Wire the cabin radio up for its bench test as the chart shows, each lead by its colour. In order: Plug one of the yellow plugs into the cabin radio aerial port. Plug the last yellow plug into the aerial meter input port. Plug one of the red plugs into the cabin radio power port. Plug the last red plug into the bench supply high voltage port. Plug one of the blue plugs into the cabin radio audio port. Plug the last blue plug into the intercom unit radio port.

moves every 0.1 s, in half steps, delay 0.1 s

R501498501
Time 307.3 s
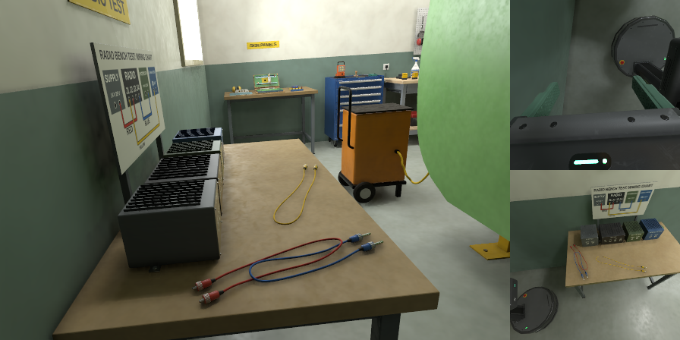C520 R484540206500600500592500539110e571451217

B502498499
B506494497
B511489495
B517483492
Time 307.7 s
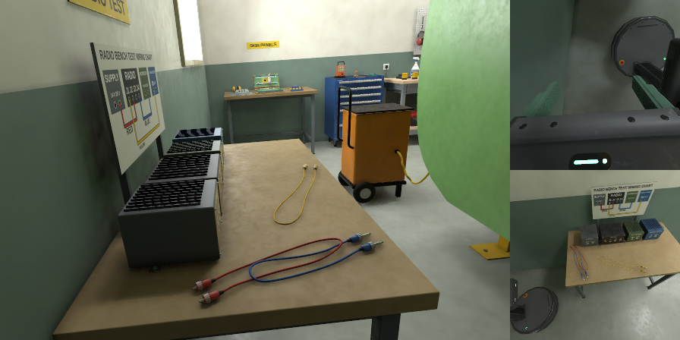C520 R485540209500600500593500538110e573451221

B523476489
B528471487
B532467485
B536462482
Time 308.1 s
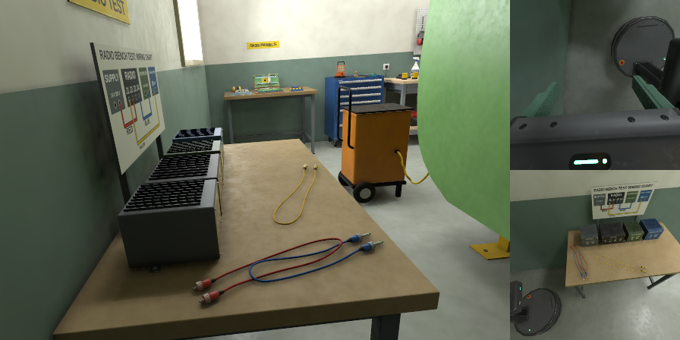C520 R492539229500600500594500534110e580451237

B540458480
B543455479
B545452478
B547450477
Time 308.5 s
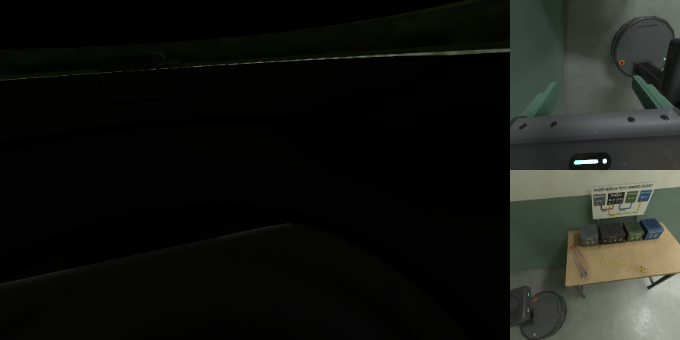C520 R502539256500600500596500529110e589451255

B549449477
R501500501 B549449477
B549448476
B548449476
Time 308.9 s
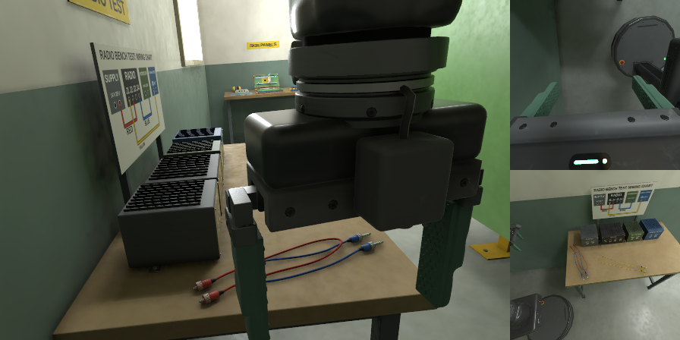C520 R518540290500600500597500522110e604451284

B547451477
B545453478
B542456480
B539459481
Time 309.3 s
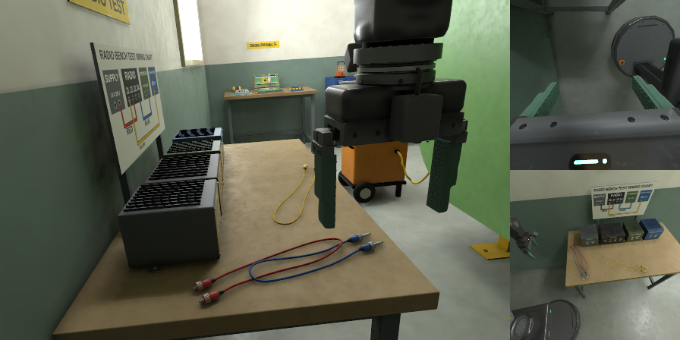C520 R538540326500600500599500515110e625452316

B535463483
B531468485
B526473488
B521478490
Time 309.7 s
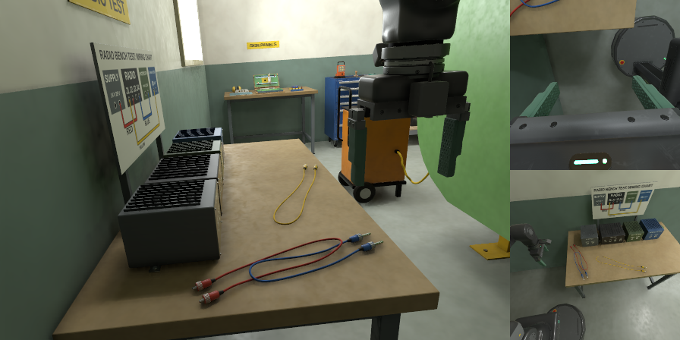C520 R552540347500600500599500510110e638451333

B515484492
B510490495
hold
hold
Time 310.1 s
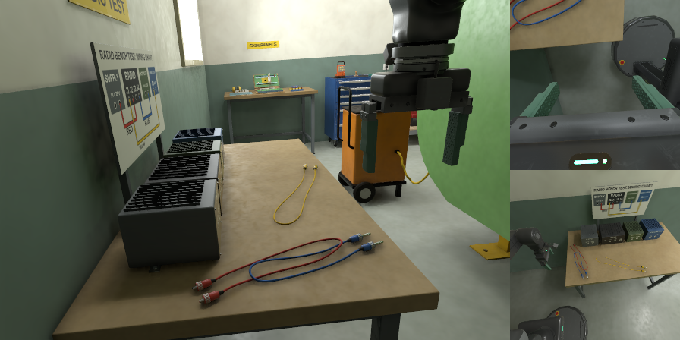C520 R557540354500600500600500509110e643451338

hold
hold
hold
hold
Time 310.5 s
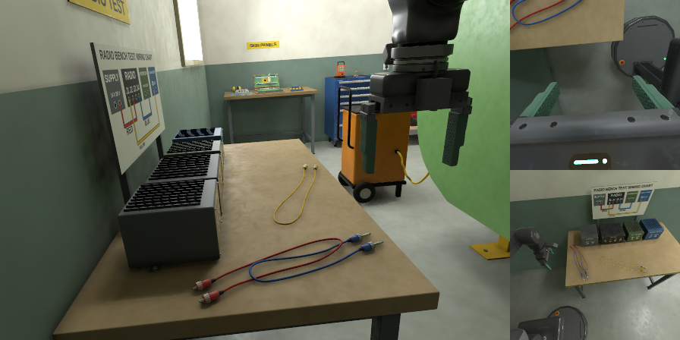C520 R556540353500600500600500509110e643452338

B503500500
B509501500
B517502500
B525502500
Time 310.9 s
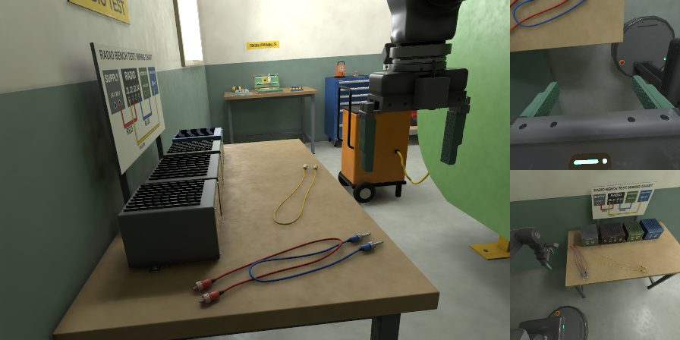C520 R556540355500600500600500509110e642451340

B531502500
B537503500
B544504500
B550505500
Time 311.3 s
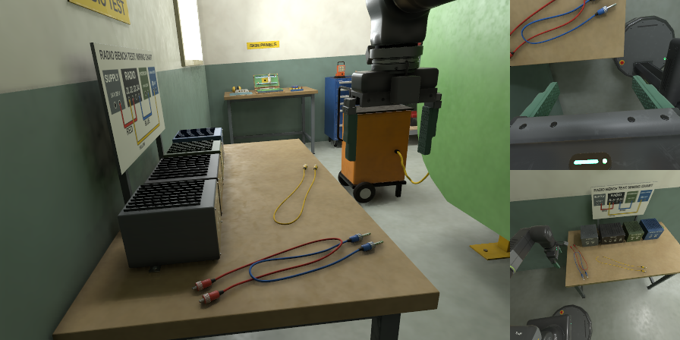C520 R553540372500600500600500509110e639451357

B555505500
B559505500
B563506500
B566506500
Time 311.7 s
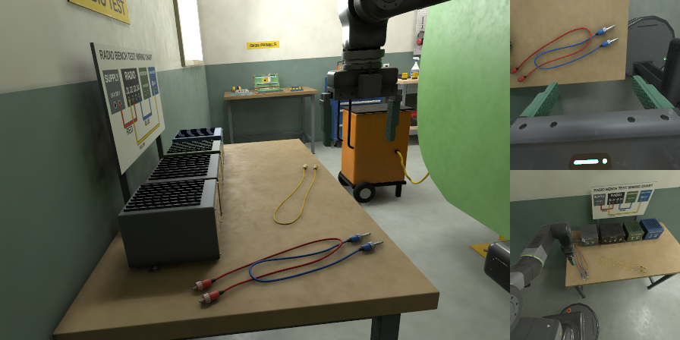C520 R549540394500600500600500509110e636451375

B569506500
B571506500
B572507500
B572507501
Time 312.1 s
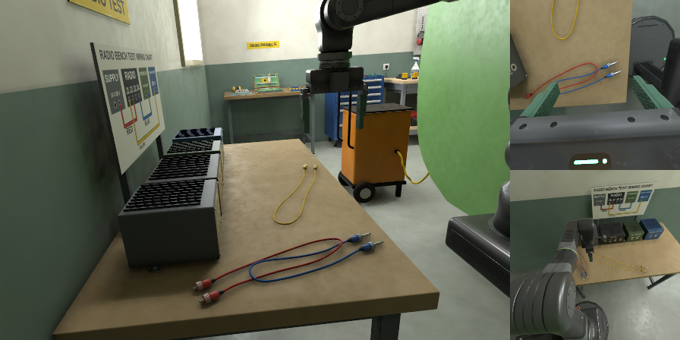C520 R543540427500600500600500509110e629451412

B572507501
B571506500
B569506500
B566506500
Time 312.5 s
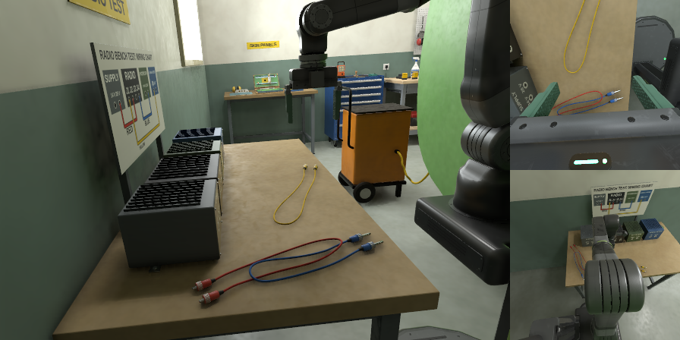C520 R538540454500600500600500509110e625451435

B563505500
B559505500
B554505500
B549505500
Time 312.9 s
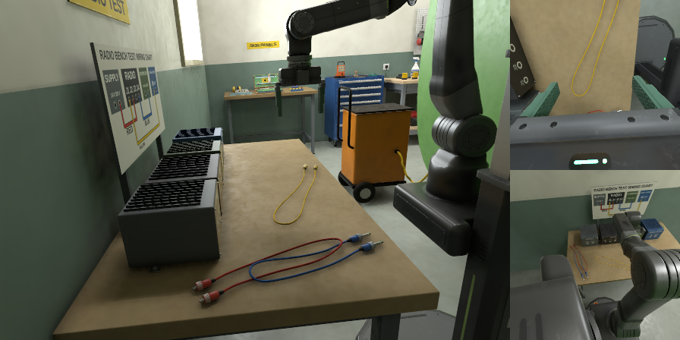C520 R533540483500600500600500509110e619451468

B543504500
B537503500
B530502500
B523502500
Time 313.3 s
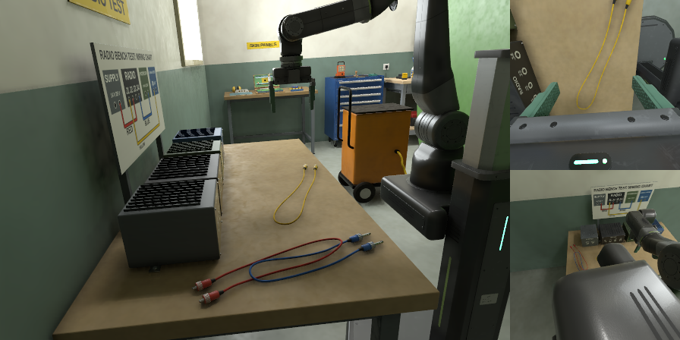C520 R530540500500600500600500509110e616451484

B516502500
B509501500
hold
hold
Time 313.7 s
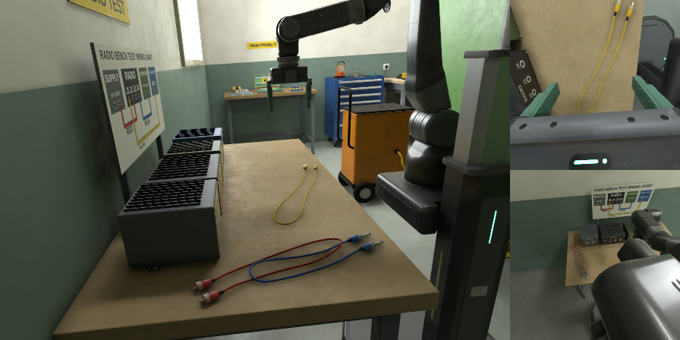C520 R529540504500600500600500509110e615451489

hold
hold
hold
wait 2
R503498500e503510500
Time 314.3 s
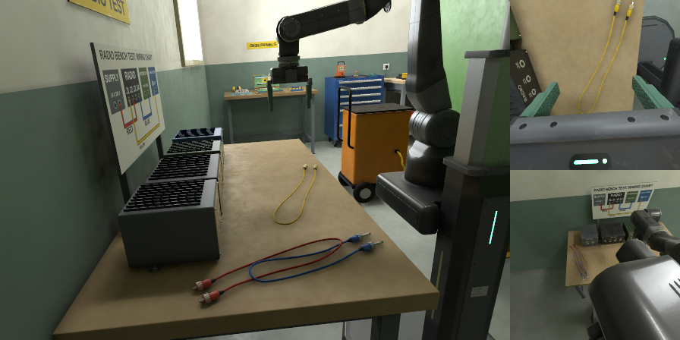C520 R529540504500600500600500509110e615451489

Re506518500
R501496501e507524501
Re507526501
Re507530501
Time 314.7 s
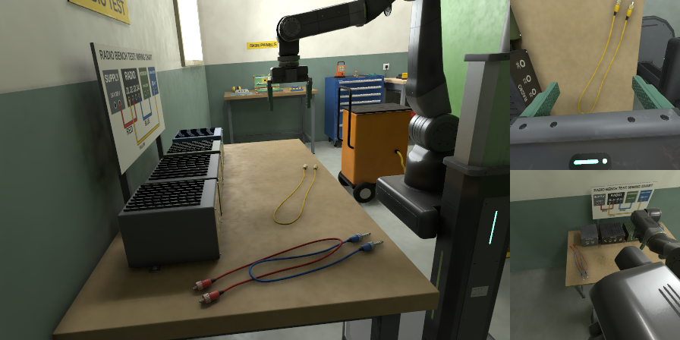C520 R529539504500600500600500509110e617456489

Re508532500
Re508536500
Re507540501
Re506542500
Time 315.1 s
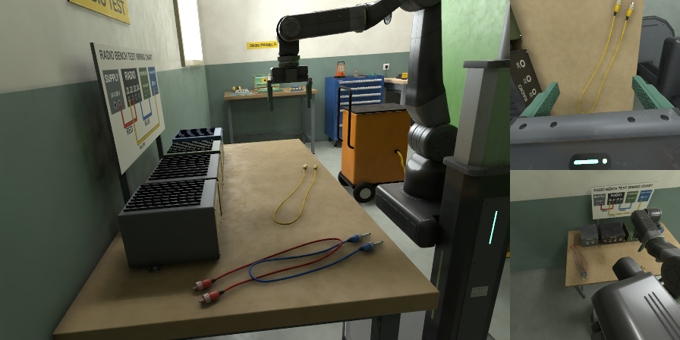C520 R529539504500600500600500509110e619464489

Re506542500
Re506542500
Re503542500
Re503542500
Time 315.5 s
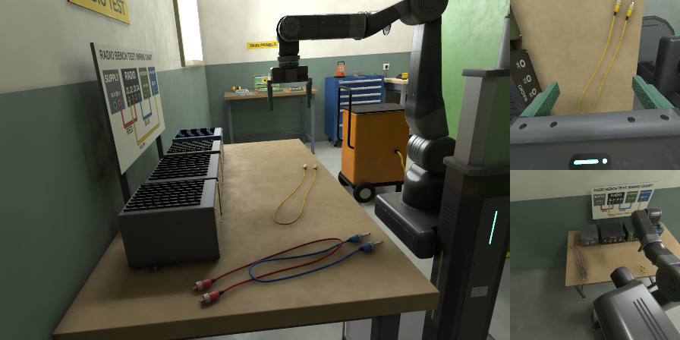C520 R529539504500600500600500509110e620473489

Re500540500
Re500536500
Re500532500
R503502500e500530500
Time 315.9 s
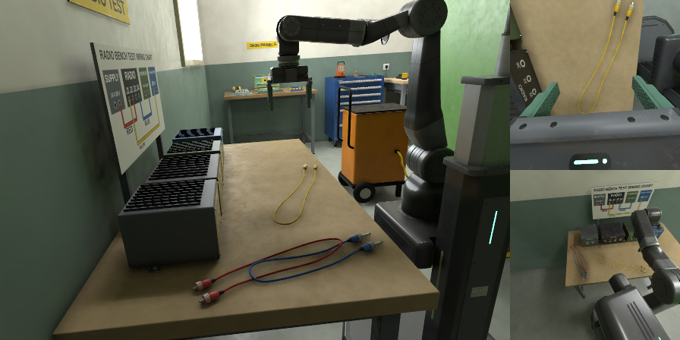C520 R529539504500600500600500509110e620481489

Re499524499
Re497518500
R501500501
Re497508500
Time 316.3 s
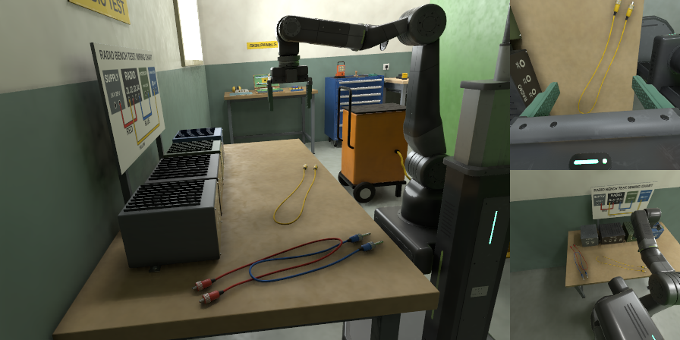C520 R529539504500600500600500509110e620485489

hold
hold
hold
hold
R504500501503496500500
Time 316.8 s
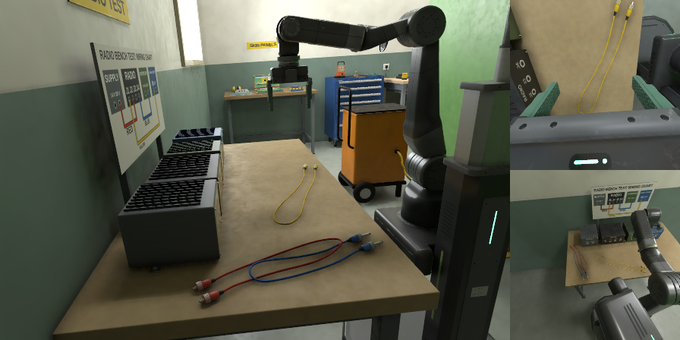C520 R529539504500600500600500509110e620485489

R504500501504492501500
R507500501509486503500
R508498500511480503500
R510498498514476503500
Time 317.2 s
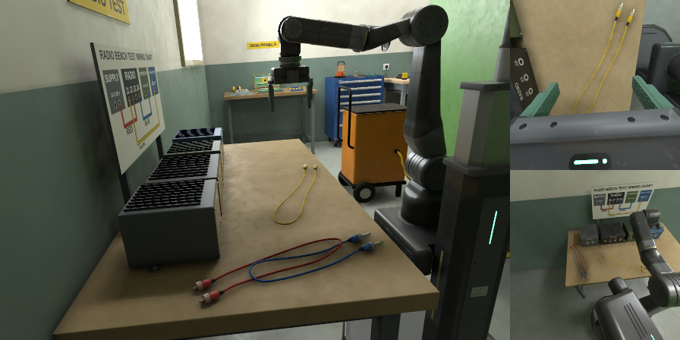C520 R530540504499600505599500517110e621485488

R511500500516474504500
R511500500516474504500
R508498500517474505500
R508498500516472507500
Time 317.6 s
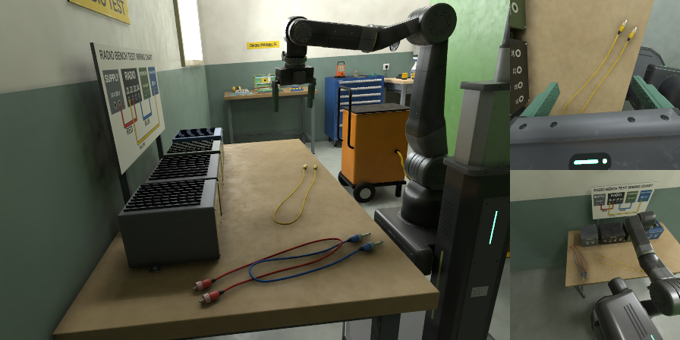C520 R531540503493598517593500538110e627484488

R510498498514472508500
R510498498514472508500
R508498500514472508500
R507498498513474510500
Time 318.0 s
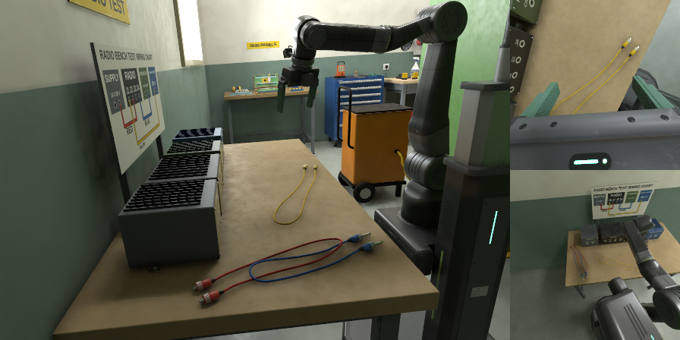C520 R533539503484596524584500555110e633484488

R508498497513474510500
R508498497513472513500
R508498497513472513500
R508498497511474511500
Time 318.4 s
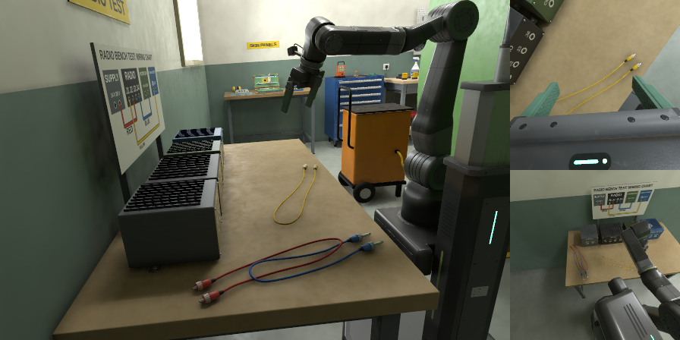C520 R534539502471591529571500571110e642484489

R507498496510474513500
R507498496509472514500
R506496494509472514500
R507496493509472514500
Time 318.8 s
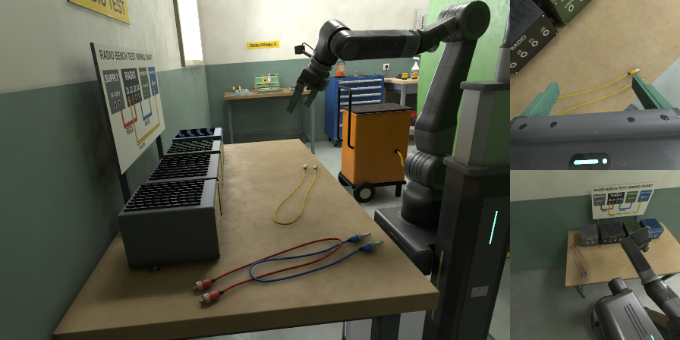C520 R535539501457586528555500583110e651484492

R507496493507472515500
R506496494507474515500
R506496494507474515500
R507498493506472517500
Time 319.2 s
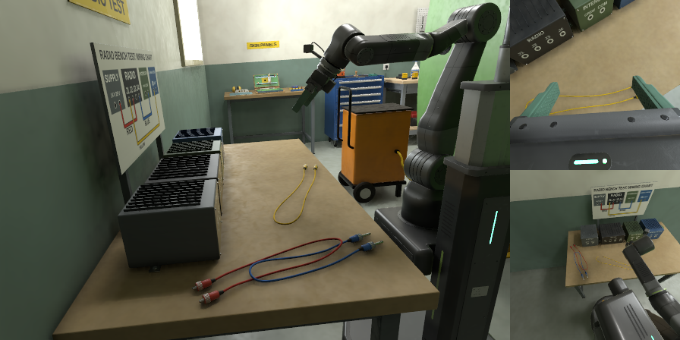C520 R536538499442578523537500593110e660485494

R507498493503472517500
R507496493503474517500
R506496491503474517500
R507496490503472517500
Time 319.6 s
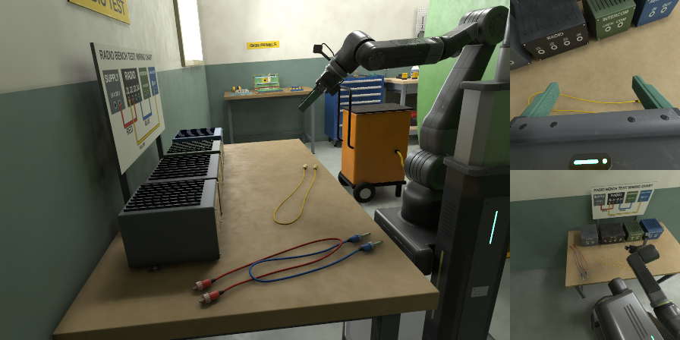C520 R538537497428568511515500599110e671488496

R507498490502472516500
R508496491500476514500
R507496493499480513500
R506498494499484510500
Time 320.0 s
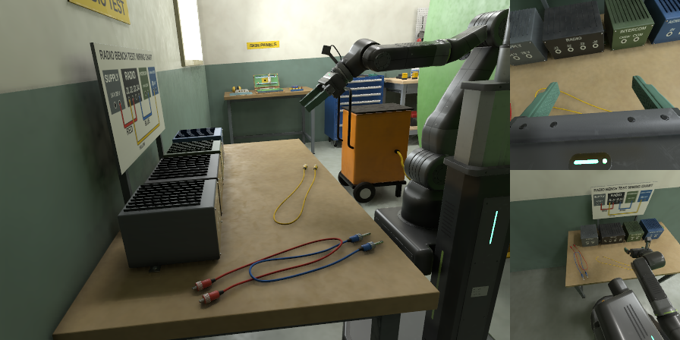C520 R539537495421561498498500600110e676490495

R503500497499488507500
R501498499
hold
hold
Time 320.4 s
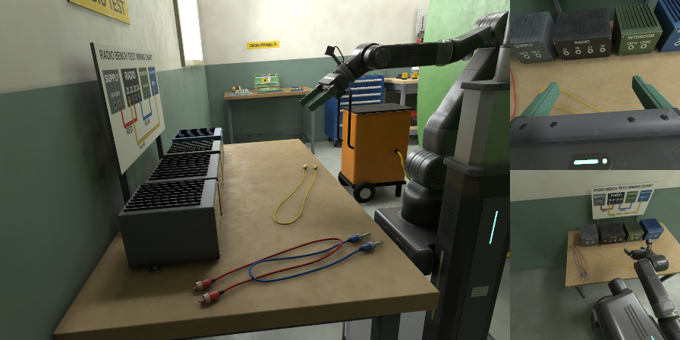C520 R540536495418557492491500600110e679491494

hold
R500504506501504499500
R502508510501510496493
R500514517500516492500
R500516523500520489487
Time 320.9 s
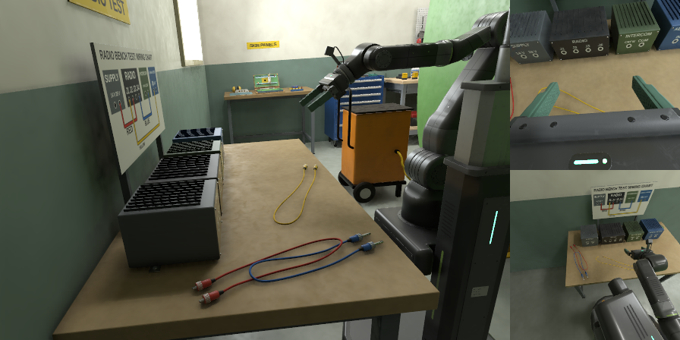C520 R540537495419559495494500600110e679491494

R499520527500524486500
R500522528498528484486
R500524531498530484500
R502524533497530486494
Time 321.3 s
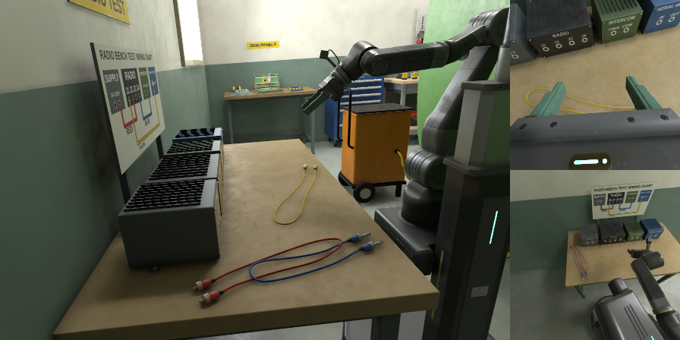C520 R540541501426567509512500599091e674489494

R503524534497530486500
R503524534497530486495
R502526530496530487500
R502528527494530489494
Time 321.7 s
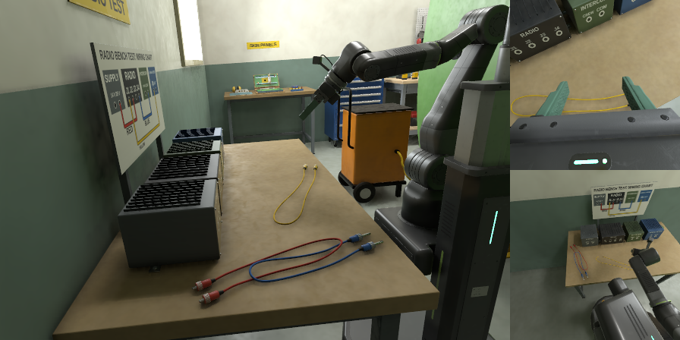C520 R540547509439575524537500593080e665487493

R503526525494530489500
R505526527494530489495
R505528527494532489500
R505530527493532490494
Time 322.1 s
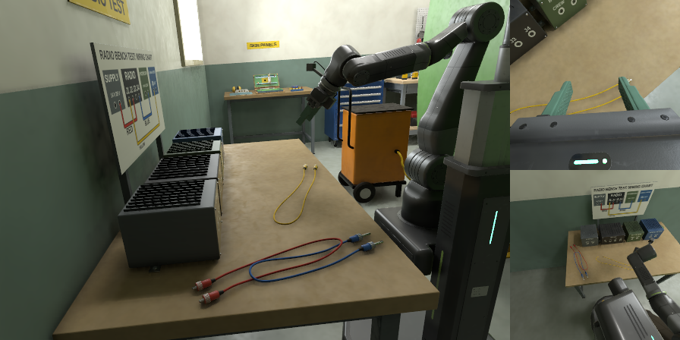C520 R541553514452581533557500582070e657485491

R505530524494532492500
R505528524493532493495
R503528523493530493500
R505528524493532493495
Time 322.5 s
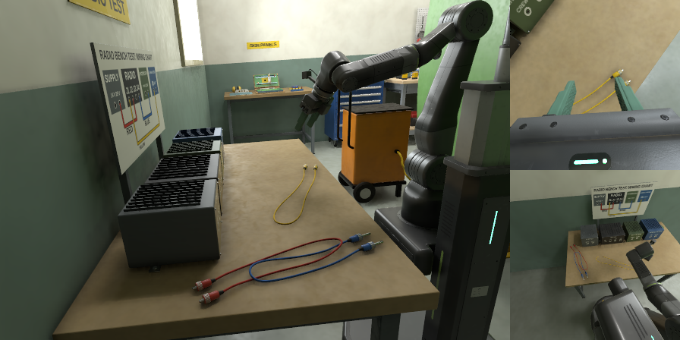C520 R542560519466586539575500566059e648484490

R505530524493532496500
R505532524493532496495
R506532523493532496500
R505532521493532496496
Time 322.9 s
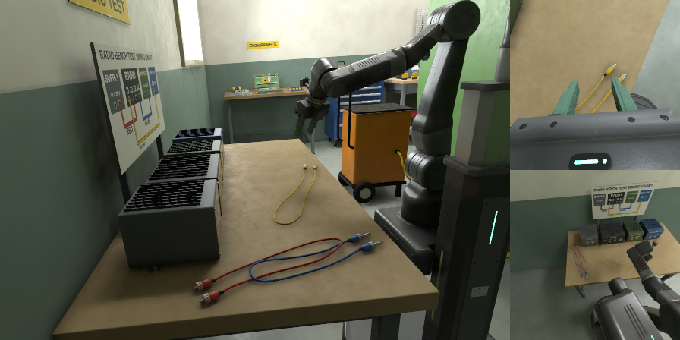C520 R542566524477589540587500549049e641484489

R506532520494532497500
R506534520494532497495
R506534520493532499500
R506534517493532499496
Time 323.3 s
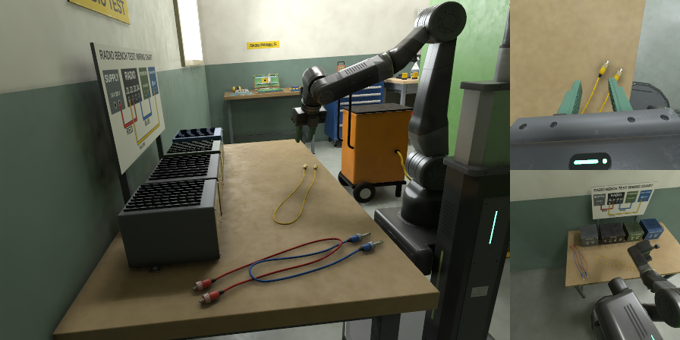C520 R543573528489591540596500527040e632484489

R507536518494532500500
R507538518494532500496
R506538517494534500500
R506538517497532500497
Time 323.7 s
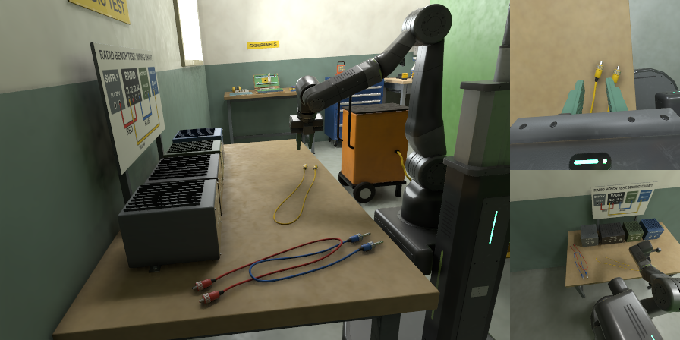C520 R544582532500593537600500500032e621485491

R506536514497528500500
R506530511497526500500
R503522508499520501500
R503516506499512501500
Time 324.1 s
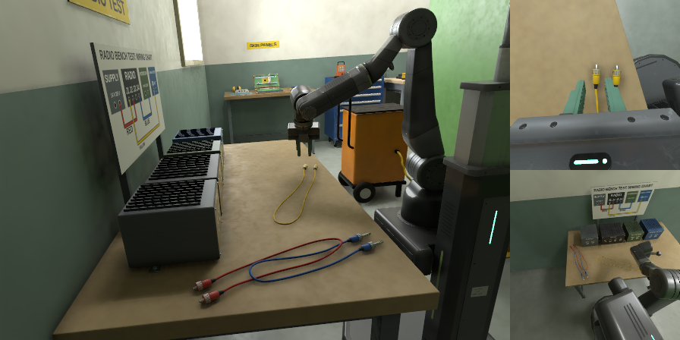C520 R545589535507594534598499480029e616486492

R503508503499506501500
R501502501500502500503
hold
hold
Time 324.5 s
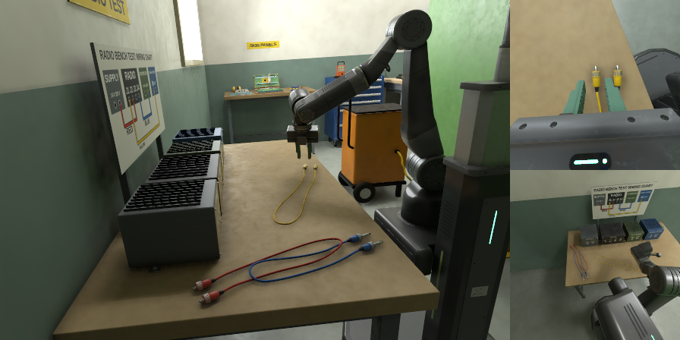C520 R545591535509594533597500475029e613487492

R503498500500500500496
hold
hold
hold
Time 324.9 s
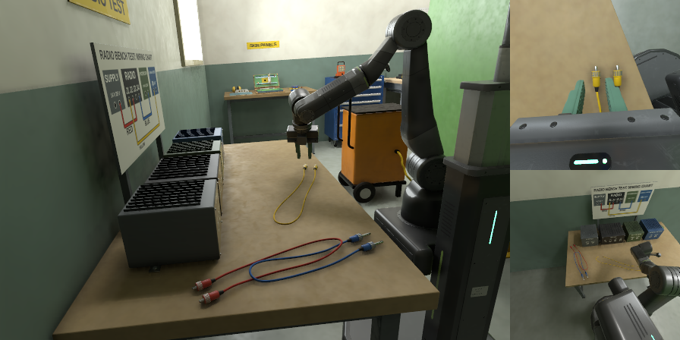C520 R545591535509594533597500475028e613487492

hold
hold
hold
R504498501
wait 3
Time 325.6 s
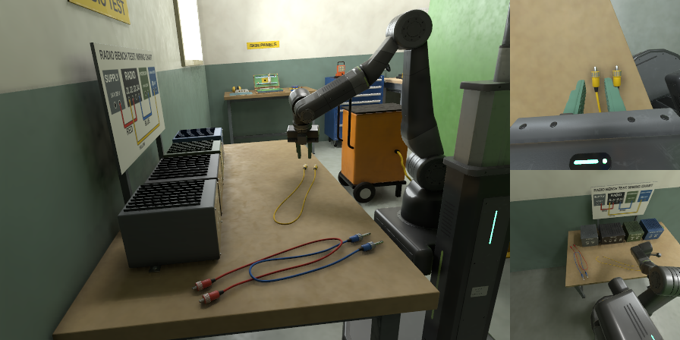C520 R545591536509594533597500475028e614487492

hold
R503500497499504501500
R503504497499506501500
R503506497
R503510500500502500500
R503510500500502500500
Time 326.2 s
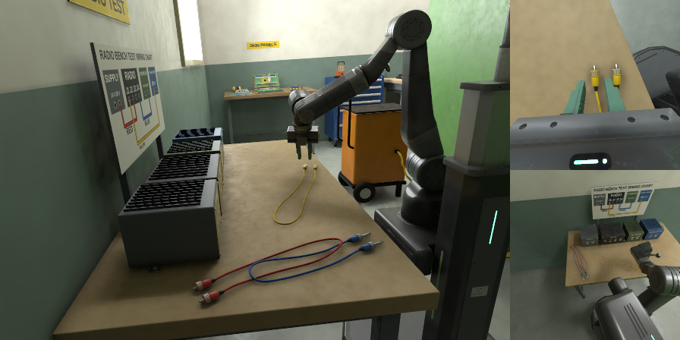C520 R545592535509594532596500472028e613487492

R503510500500502500500
R504510499
R503510500
R501510501
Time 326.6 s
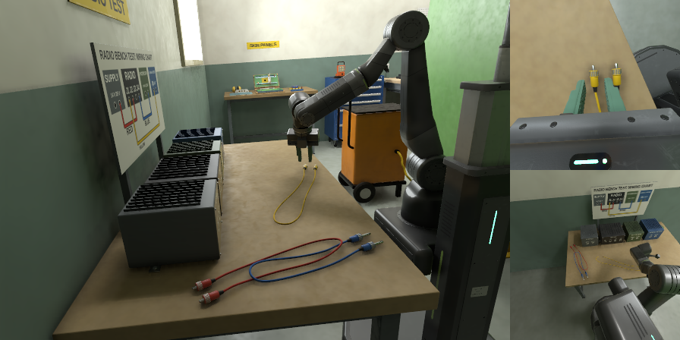C520 R545594535510594532596500471028e612487492

R501512501
R503512500
R501510499
R500510500
